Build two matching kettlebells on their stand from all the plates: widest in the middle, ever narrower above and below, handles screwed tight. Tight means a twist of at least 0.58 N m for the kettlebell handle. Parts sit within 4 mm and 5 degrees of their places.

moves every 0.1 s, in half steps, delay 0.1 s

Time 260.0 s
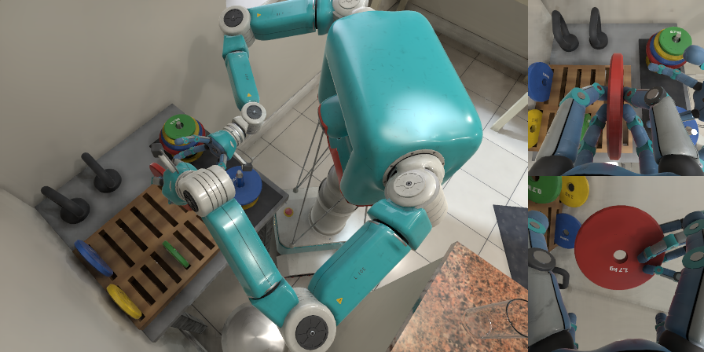C563 R460676346434500425469409528126t500414615i586500615m500586615r414500615e485660454 L451664331446571545508451587016t500514623i515500623m500485623r484500623e522660259

hold
R500494496
R493490488503502501500
R483488477505502502500 L506486499
R479488468506502503500
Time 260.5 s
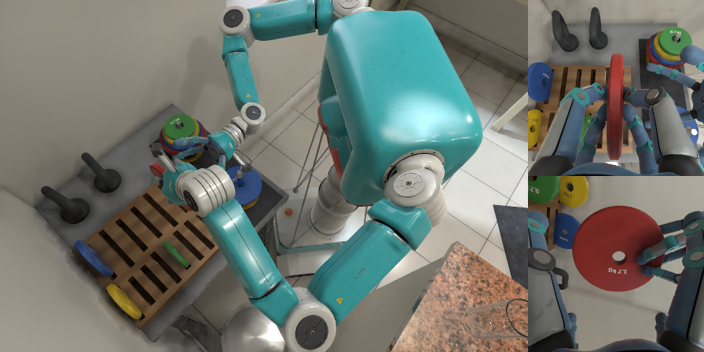C563 R459676344433501426469409527126t500414615i586500615m500586615r414500615e485659453 L451664331446571545508451587016t500514623i515500623m500485623r484500623e522660259

R479490468
R480494472502502499500
R481494476e499492473
R483496477
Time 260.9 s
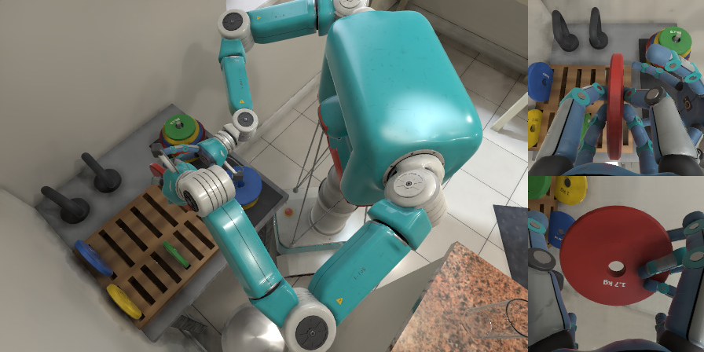C563 R453675338432502427470408525126t500414615i586500615m500586615r414500615e485657446 L451664331446571545508451587016t500514623i515500623m500485623r484500623e522660259

R486496482
R491496487
R496496493
hold
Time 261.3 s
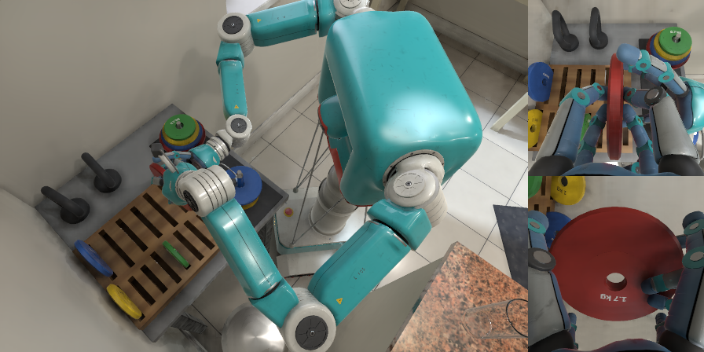C563 R450675333432503427470408525126t500414615i586500615m500586615r414500615e485657442 L451664331446571545508451587016t500514623i515500623m500485623r484500623e522660259

hold
hold
Rt500508505i493500504m500493504r506500504
hold
Rt500507504i494500504m500494504r506500504
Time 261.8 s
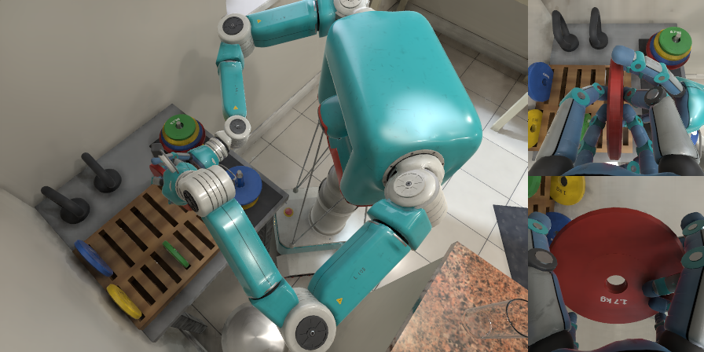C563 R449675333432503427470408525126t500417618i583500617m500583617r416500617e485657442 L451664331446571545508451587016t500514623i515500623m500485623r484500623e522660259

Rt500505503i496500503m500495503r506500504
Ri496500503m500496503r505500503
Rt500503501i494500503m500495503r506500503
Rt500500499i497500501m500498501r503500501
Rt500510503i482500506m500483506r518500506
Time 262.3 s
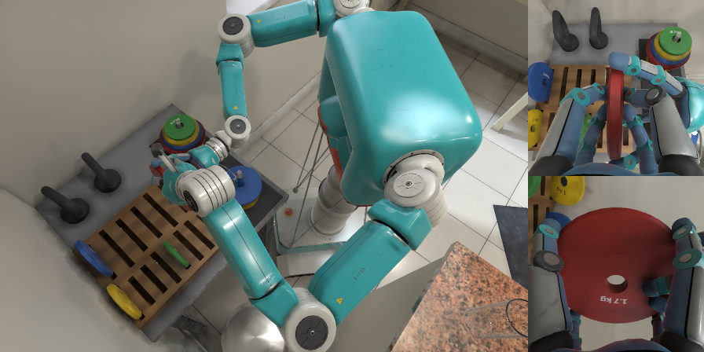C563 R449675333432503427470408525126t500423621i578500621m500579620r422500620e485657442 L451664331446571545508451587016t500514623i515500623m500485623r484500623e522660259

Rt500521506i465500508m500466508r535500508
Rt500530507i452500506m500453506r548500506
Rt500529506
L504494503t500487493i481500489m500518490r519500490
Lt500499500i499500500m500501500r501500500
Lt500501500i501500500m500498500r498500500
Lt500503500i502500500m500497500r497500500
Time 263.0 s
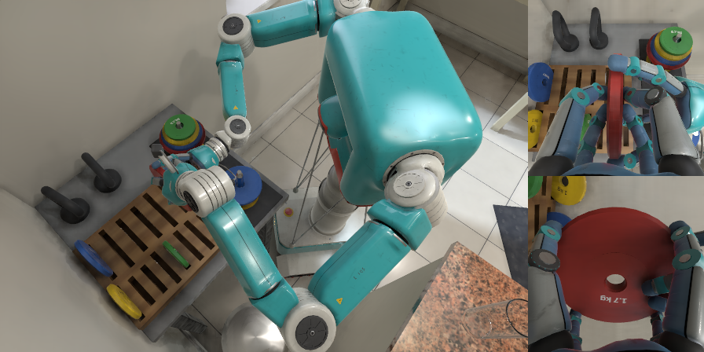C563 R449675333432503427470408525126t500425621i575500622m500575621r424500621e485657442 L451664331446571545508451587017t500515623i515500624m500484623r484500623e522661259

Lt500503499i502500499m500497499r496500499
Rt500531506i455500505m500458505 Lt500504499i504500498m500497499r496500499
Lt500504500i505500499m500496500r497500500
R502484499499500503500 Li504500499m500497500
